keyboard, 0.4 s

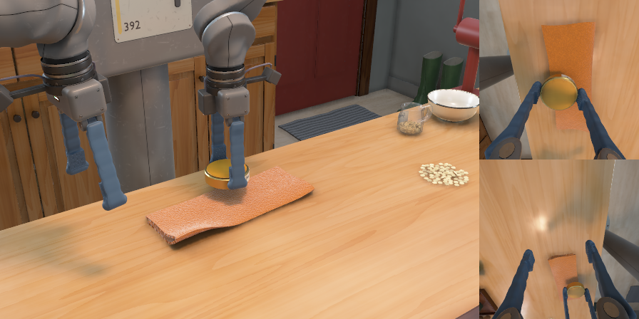R -214 413 742, 7 100 5, -60 0 80, 112. L -25 488 921, 0 100 1, 37 0 -93, 77. Camera 548, 0 46 89, 100 1 0

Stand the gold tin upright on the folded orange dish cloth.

L> a2 s1 x10
